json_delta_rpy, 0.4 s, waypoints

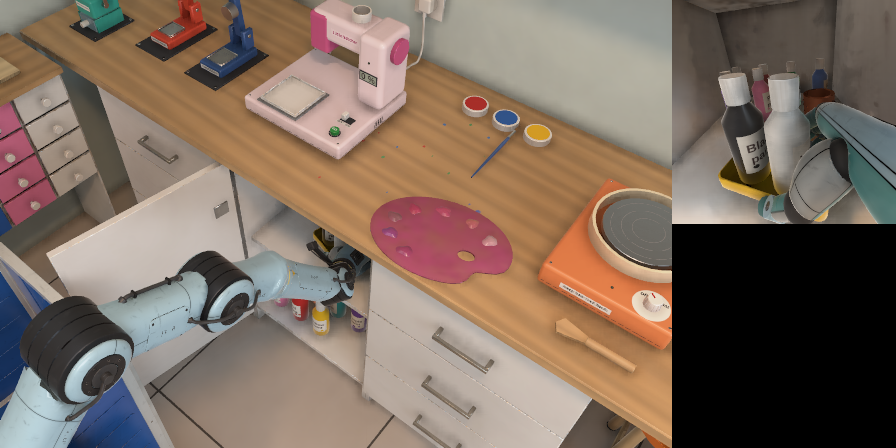R 145 891 47, -62 29 -73, 24 95 17, 65, tips 20 11 148, 25 91 149, 4 97 149, -15 95 145, -32 105 130. Camera 802 67 1365, -41 50 -76, 77 63 0

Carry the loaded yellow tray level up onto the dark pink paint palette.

{"arm": {"position": {"x": 0.2, "y": -96.1, "z": 30.7}, "rotation": {"roll": -0.4, "pitch": -0.1, "yaw": 0.2}, "grip": 0.44, "thumb": {"thumb_x": -4.0, "thumb_y": 40.0, "thumb_z": -8.0}, "index": {"index_x": -0.8, "index_y": -17.0, "index_z": -3.2}, "middle": {"middle_x": 1.1, "middle_y": -15.6, "middle_z": -3.2}, "ring": {"ring_x": 0.7, "ring_y": -6.1, "ring_z": -0.9}, "little": {"little_x": -0.8, "little_y": 1.6, "little_z": -0.6}}}
